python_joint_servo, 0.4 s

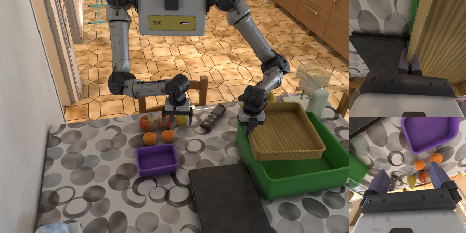R joints 35 1 -50 95 29 -115 57, 447 33 221, 0 0 -100, 0 -100 0, 94. L joints 23 41 -29 103 48 -101 35, 470 324 195, 1 0 -100, -8 100 0, 4. Torso joints 479. Camera 1451 55 1083, -77 -2 -64, -3 100 0
right.servo_j([0.604, 0.015, -0.868, 1.655, 0.508, -2.012, 1.000])
right.gripper.move(0.094)
left.servo_j([0.407, 0.723, -0.504, 1.800, 0.831, -1.770, 0.619])
left.gripper.move(0.004)
torso.move(0.479)

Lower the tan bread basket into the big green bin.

right.servo_j([0.603, 0.016, -0.867, 1.656, 0.508, -2.011, 0.999])
left.servo_j([0.413, 0.722, -0.513, 1.801, 0.820, -1.781, 0.623])
left.gripper.move(0.000)
